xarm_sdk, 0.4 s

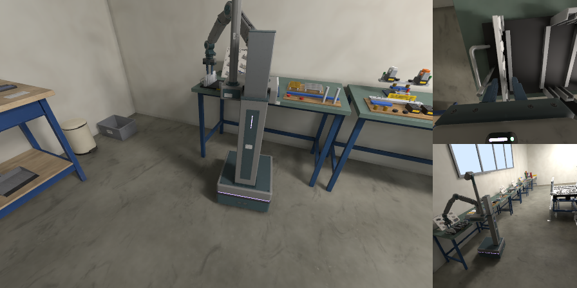R 422 439 110, 0 0 -100, -17 -99 -1, 30. Base. Camera -1305 -39 569, 80 19 -57, 24 -97 0
arm.set_servo_cartesian([422.2, 439.3, 110.4, -179.7, -0.1, -9.5])
arm.set_gripper_position(236)
base.move(0.0, 0.0, 0.0)

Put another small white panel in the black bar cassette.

arm.set_servo_cartesian([419.7, 400.1, 190.0, -179.7, -0.1, -9.1])
